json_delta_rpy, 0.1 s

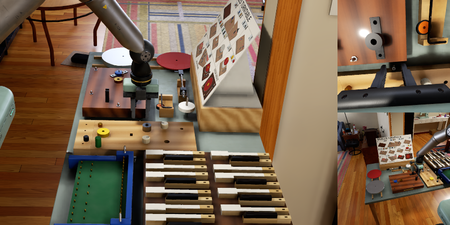R 541 169 800, 0 0 -100, 100 0 0, 33. Base. Camera 544 -1274 1673, 5 86 -51, 100 -3 5

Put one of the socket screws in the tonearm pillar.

{"arm": {"position": {"x": 0.0, "y": 0.1, "z": -4.0}, "grip": 0.17}}
